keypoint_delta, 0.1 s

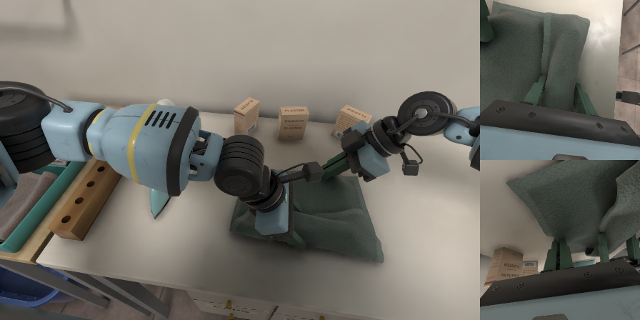R 190 408 324, -56 83 8, -15 0 -99, 3. L 117 436 204, 56 82 -9, -15 0 -99, 53. Base. Head 9 49. Camera 1278, 0 75 66, 100 0 0

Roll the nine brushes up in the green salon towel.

R497504506499500496501500505 L500501500501500505500500496 B500500500 E501500
